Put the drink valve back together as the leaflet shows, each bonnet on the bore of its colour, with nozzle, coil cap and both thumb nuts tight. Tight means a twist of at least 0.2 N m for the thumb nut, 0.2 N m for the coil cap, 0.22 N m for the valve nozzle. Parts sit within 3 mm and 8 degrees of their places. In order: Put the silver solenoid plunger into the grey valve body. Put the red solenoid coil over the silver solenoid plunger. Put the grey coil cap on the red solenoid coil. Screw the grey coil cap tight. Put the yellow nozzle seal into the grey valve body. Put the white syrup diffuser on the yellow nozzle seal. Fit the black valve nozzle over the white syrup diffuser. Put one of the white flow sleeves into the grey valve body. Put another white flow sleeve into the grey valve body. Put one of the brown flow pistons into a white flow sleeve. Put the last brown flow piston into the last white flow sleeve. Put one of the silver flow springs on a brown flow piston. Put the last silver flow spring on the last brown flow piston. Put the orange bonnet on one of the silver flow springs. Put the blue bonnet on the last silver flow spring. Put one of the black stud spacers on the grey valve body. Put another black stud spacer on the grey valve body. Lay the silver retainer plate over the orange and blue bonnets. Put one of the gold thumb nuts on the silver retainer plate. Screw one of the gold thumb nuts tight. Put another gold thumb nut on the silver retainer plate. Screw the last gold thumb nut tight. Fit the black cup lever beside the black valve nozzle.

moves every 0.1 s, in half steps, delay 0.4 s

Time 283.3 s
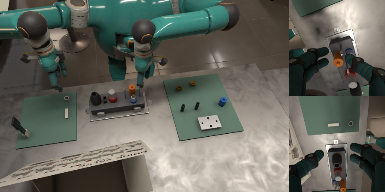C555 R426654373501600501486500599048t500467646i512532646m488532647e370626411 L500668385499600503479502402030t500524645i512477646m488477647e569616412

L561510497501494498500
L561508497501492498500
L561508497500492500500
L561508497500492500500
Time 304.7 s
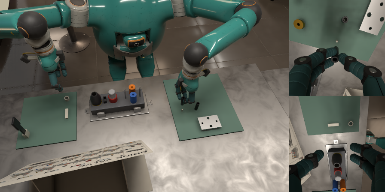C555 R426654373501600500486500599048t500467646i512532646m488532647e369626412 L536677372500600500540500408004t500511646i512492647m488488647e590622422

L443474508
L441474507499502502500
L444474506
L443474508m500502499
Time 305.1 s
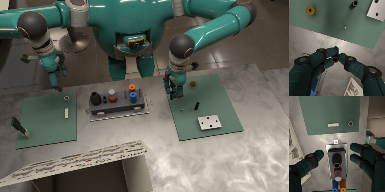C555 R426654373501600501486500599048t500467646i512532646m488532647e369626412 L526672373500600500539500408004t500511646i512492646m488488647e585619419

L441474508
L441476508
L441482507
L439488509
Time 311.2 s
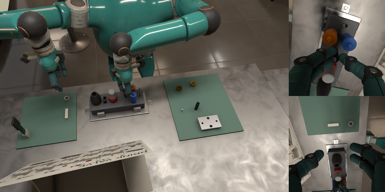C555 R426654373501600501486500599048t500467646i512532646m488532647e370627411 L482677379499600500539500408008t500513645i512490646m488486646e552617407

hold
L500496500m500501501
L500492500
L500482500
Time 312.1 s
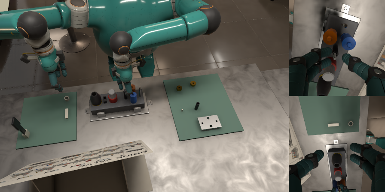C555 R426654373501600501486500599048t500467646i512532646m488532647e370627411 L482675379499600500539500408019t500518646i512483646m488483647e552617408

L559498497500510500500
L560502495500512500500
L560504495500512500500
L559506497501512498500
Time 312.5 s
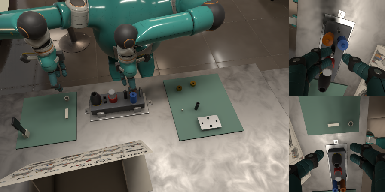C555 R426654373501600500486500599048t500467646i512532646m488532647e370627411 L488668379499600499535500406019t500518646i512483646m488483647e559614410

L559510497501512498500
L558512494500512500500
L558512494500510500500
L559512497501510498500
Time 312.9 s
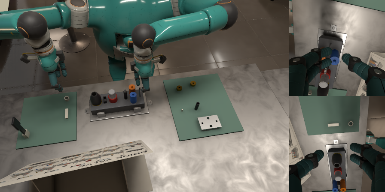C555 R426654373501600501486500599048t500467646i512532646m488532647e370627411 L500668378498600500528500404019t500518646i512483646m488483647e567615412

L561510497501512498500e542506521
L559510497502512501500e541504523
L560510495500512500500
L560514495501512498500
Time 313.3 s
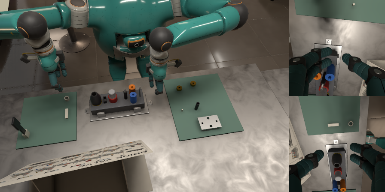C555 R426654373501600501486500599048t500467646i512532646m488532647e370627411 L513671377498600500520500402019t500518646i512483646m488483647e578618415

L560512495501510498500
L560510495500510500500
L559510497500512500500
L557512496500512500500
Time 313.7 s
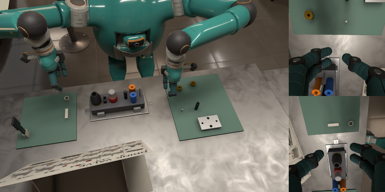C555 R426654373501600500486500599048t500467646i512532646m488532647e369626412 L526673376499600500511500401019t500518646i512483646m488483647e587620420

L557512496500512500500
L559510497501510498500
L555518498501510498500
L545530497500508500500
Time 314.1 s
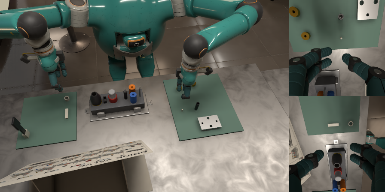C555 R426654373501600500486500599048t500467646i512532646m488532647e369626412 L541676375499600501501501400019t500518646i512483646m488483647e596623427

L530538497500506500500
L515538498
L504532499
L500522500
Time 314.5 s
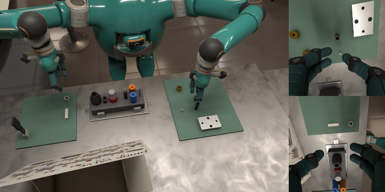C555 R426654373501600500486500599048t500467646i512532646m488532647e369626412 L551678375500600501494501400019t500518646i512483646m488483647e601625430

L498510499
hold
hold
L500500500
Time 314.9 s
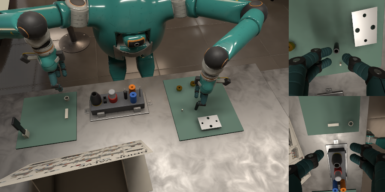C555 R426654373501600501486500599048t500467646i512532646m488532647e369626412 L556687374500600501491501400019t500518646i512483646m488483647e603629432

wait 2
L500502500
L500504500
L500506500
L500508500
L501510498
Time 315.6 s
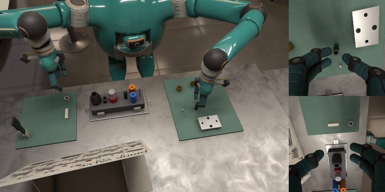C555 R426654373501600500486500599048t500467646i512532646m488532647e369626412 L556688374500600501492501400019t500518646i512483646m488483647e603629432

L501512498
L501512498
L500510500498500499500e499496502
L500510500
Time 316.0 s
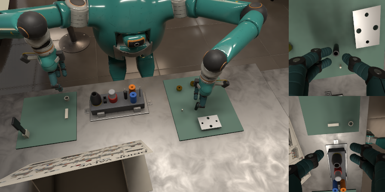C555 R426654373501600500486500599048t500467646i512532646m488532647e369626412 L556689374500600501492501400019t500518646i512483646m488483647e603630431

L502510501
L502508499
L502510499
hold
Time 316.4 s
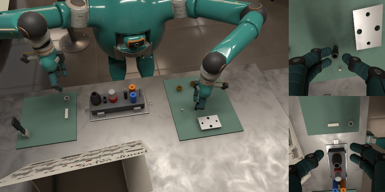C555 R426655373501600501486499599048t500467646i512532646m488532647e370626412 L556692374500600500492500400019t500518646i512483646m488483647e603630431

L498502499
hold
hold
hold
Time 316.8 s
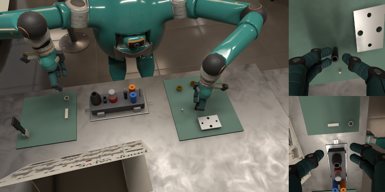C555 R426654373501600500486500599048t500467646i512532646m488532647e370627411 L556693374500600500492500400019t500518646i512483646m488483647e603631431

Lt500495500i500505500m500506500
hold
Lt500495500i500505500m500506500
Lt500495500i500505500m500506500
Lt500495500i500505500m500506500
Lt500499500i500505500m500506500
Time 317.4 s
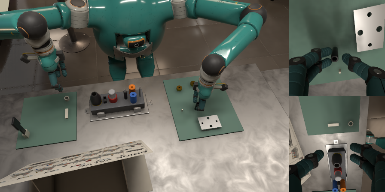C555 R426654373501600501486500599048t500467646i512532646m488532647e370627411 L556693374500600500492500400014t500516646i512485647m488485647e603631431

Lt500497498i500502499m500503498
Lt500495497i500502498m500503497
Lt500494497m500502498
Lt500494498i500504499m500504499
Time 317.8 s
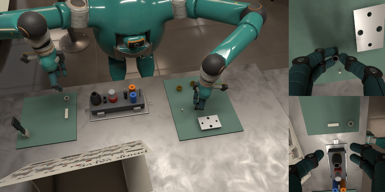C555 R426654373501600501486500599048t500467646i512532646m488532647e370627411 L556693374500600500492500400005t500512646i512490647m488491648e603631431

hold
L500498500
L500492500
L500482500
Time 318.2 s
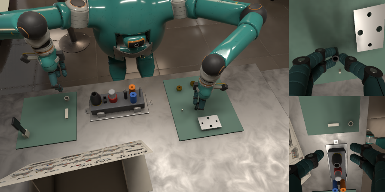C555 R426654373501600501486500599048t500467646i512532646m488532647e370627411 L556693374500600500492500400004t500511645i512490646m488491647e603631431

L499470502
L499458502
L498446499
L489442501
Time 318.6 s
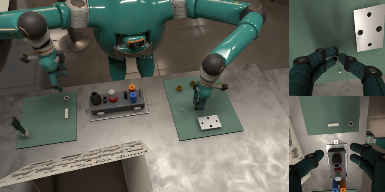C555 R426654373501600501486500599048t500467646i512532646m488532647e370627411 L556693374500600500492500400003t500511645i512490647m488491647e603631431

L474450505
L457460506
L448468505
L444472506
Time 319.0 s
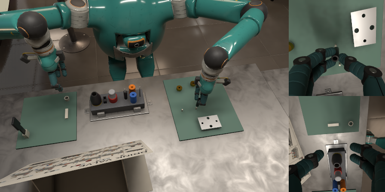C555 R426654373501600500486500599048t500467646i512532646m488532647e370627411 L555682374500600500492500400003t500511645i512490647m488491647e602626432

L441474508e469478478
L441476508
L441476509
L443478508
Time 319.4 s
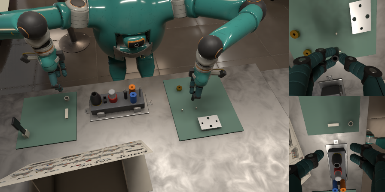C555 R426654373501600501486500599048t500467646i512532646m488532647e370627411 L546674375500600500492500400003t500511645i512490647m488491647e597623428

L443474508
L443474508
L443474508
L441476507
